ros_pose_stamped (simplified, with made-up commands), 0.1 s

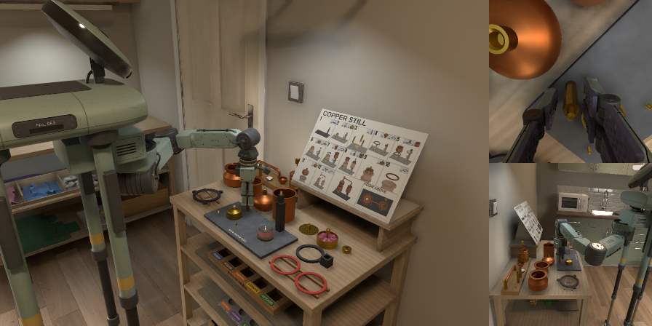R 629 -42 64, 0 1 -100, -70 -72 0, 29. Base. Camera -121 -1011 715, 56 74 -38, 80 -61 0
pose: {position: {x: 0.6291, y: -0.0423, z: 0.0640}, orientation: {x: -0.926, y: 0.377, z: 0.002, w: 0.002}}
gripper: {position: 0.0287}
base: {forward: 0.0000, left: 0.0000, turn_left: 0.000}

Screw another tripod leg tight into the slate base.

pose: {position: {x: 0.6282, y: -0.0428, z: 0.0755}, orientation: {x: -0.926, y: 0.377, z: 0.002, w: 0.002}}
